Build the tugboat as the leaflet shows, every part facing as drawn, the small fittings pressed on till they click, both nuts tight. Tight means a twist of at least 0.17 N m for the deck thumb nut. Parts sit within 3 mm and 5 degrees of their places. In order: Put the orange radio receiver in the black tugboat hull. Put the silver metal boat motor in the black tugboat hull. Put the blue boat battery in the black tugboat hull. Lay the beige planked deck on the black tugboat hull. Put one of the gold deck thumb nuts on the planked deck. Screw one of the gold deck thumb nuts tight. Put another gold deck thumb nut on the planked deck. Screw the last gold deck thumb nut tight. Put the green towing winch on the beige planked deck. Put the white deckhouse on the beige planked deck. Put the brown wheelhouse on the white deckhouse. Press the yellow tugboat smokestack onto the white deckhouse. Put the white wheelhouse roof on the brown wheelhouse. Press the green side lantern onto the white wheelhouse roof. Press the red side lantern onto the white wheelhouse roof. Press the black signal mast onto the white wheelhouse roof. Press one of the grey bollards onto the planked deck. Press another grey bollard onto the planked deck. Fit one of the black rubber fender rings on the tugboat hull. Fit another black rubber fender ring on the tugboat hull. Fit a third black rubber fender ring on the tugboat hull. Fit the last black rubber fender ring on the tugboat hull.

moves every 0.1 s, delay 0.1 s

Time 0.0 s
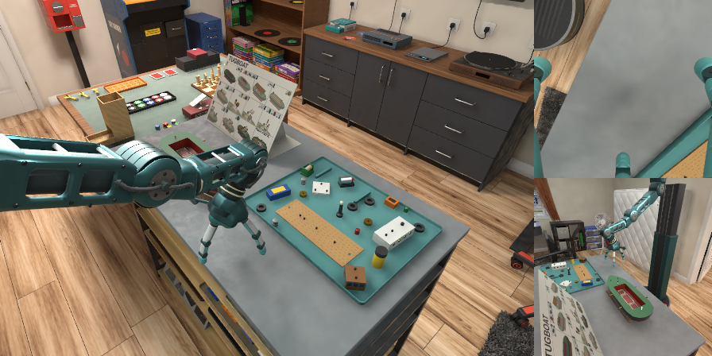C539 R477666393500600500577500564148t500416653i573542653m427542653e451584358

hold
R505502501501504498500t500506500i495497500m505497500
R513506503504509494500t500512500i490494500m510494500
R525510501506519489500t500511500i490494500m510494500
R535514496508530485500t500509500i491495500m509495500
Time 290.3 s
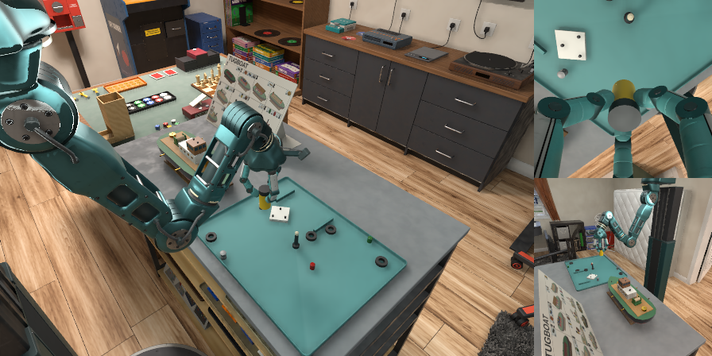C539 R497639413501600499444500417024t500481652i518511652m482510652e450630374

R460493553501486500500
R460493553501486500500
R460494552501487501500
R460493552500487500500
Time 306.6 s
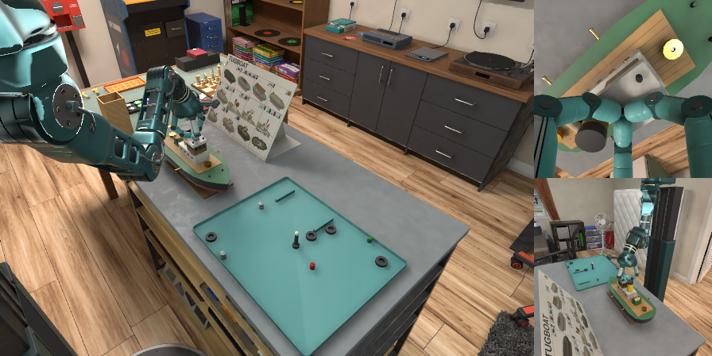C539 R440648490503600503449504414006t500488636i510506636m490506636e424617413

hold
Rt500499501
R500496500t500499501
R500489500
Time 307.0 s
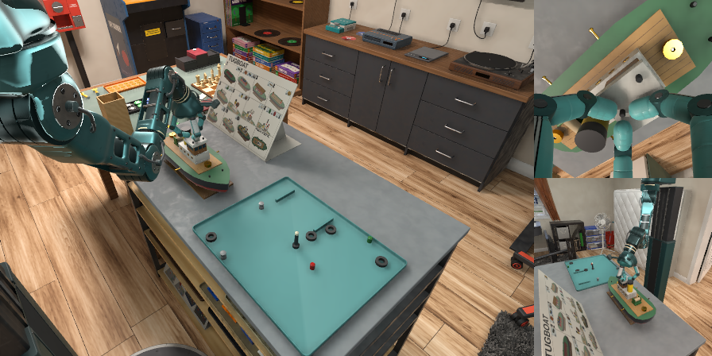C539 R440648490503600503449504414015t500484636i514508636m486508636e424617413

R500483500
R500482500
R500486500
R500493500
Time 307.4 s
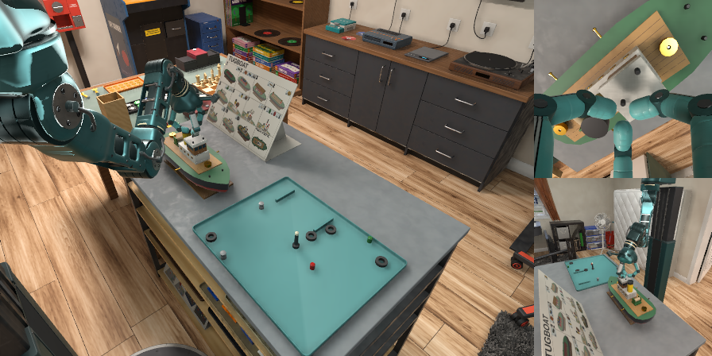C539 R440643490503600503449504414016t500484637i514508636m486508636e424615414

hold
hold
Rt500497502i503502503m498501503
Rt500483512i515509513m486508513
Rt500459518i536521519m464521519
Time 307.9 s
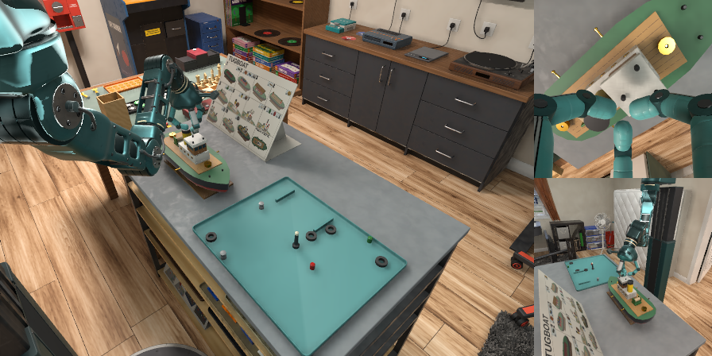C539 R440641490503600503449504414016t500483637i514508636m486508637e424614415

Rt500445514i546527514m453527514
Rt500453504i542524504m458524504
Rt500469497i529517497m471517497
Rt500486497i515509497
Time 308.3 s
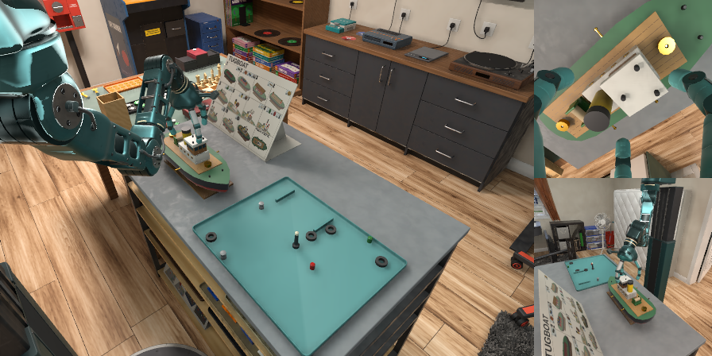C539 R440641490503600503449504414130t500425654i563536655m437536655e424614415

Rt500494499
hold
hold
hold
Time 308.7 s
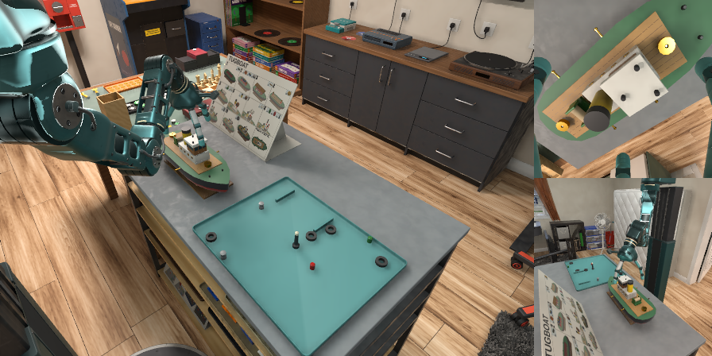C539 R440641490503600503449504414148t500415652i573542652m427542652e424614415

R500491500
R503482499500501500500t500504500i497498500m503498500
R513478492500505500500t500509500i492496500m508496500
R527480484500510501500t500512500i489494500m511494500
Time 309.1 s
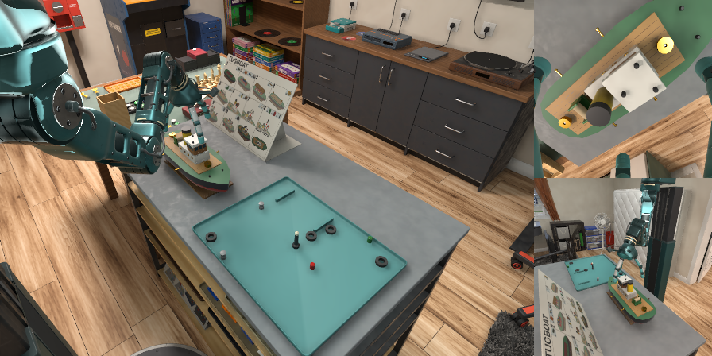C539 R440637490503600503449504414148t500416653i573542652m428542652e425613416

R541486475500513501500t500510500i490494500m510494500
R550492470499515501500t500508500i490494500m510494500
R554496467499516500500t500505500i490494500m510494500
R555497467499516500500t500505500i490494500m510494500
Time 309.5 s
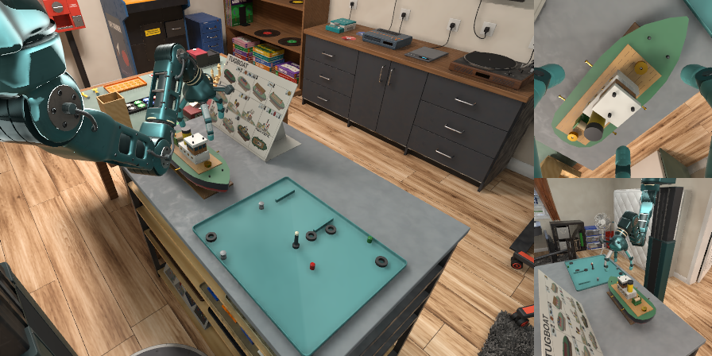C539 R455631480502600502435503424123t500430653i560535653m440535653e432614414

R555497467499516500500t500506500i490494500m510494500
R554496467499516500500t500507500i490494500m510494500
R554496467499516500500t500508500i490494500m510494500
R554497467499516500500t500509500i490494500m510494500
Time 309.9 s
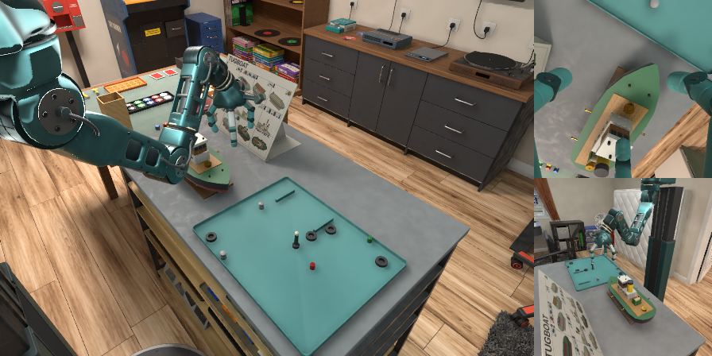C539 R481630465502600501417502444096t500438653i546527653m454527653e445615408

R554497467500516500500t500509500i490494500m510494500
R554496467500516500500t500509500i490494500m510494500
R554496467500516500500t500508500i490494500m510494500
R554496467499516500500t500511500i489494500m511494500
